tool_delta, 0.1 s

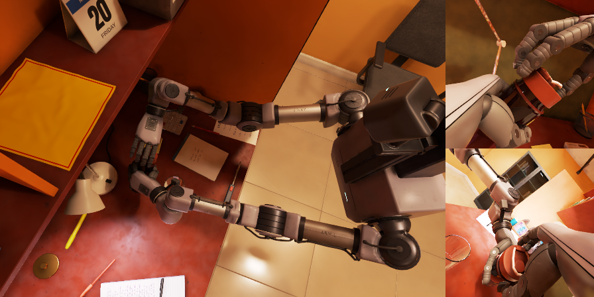R -136 891 359, -28 89 -36, 1 -37 -93, 80, tips 14 3 124, 25 97 125, 5 98 125, -15 90 122, -37 87 109. L -158 965 349, -11 51 85, 95 30 -6, 26, tips 14 -22 123, 22 -65 124, 5 -60 122, -12 -64 121, -34 -78 109. Base. Camera 1125, 13 91 40, 99 -14 0

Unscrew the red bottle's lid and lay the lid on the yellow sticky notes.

R501500501500500552509t501494500i500503500m500503500r499506500l499504499 L500499499500500500484t502473493i499517495m500500500r500505498l499504500 B500500500
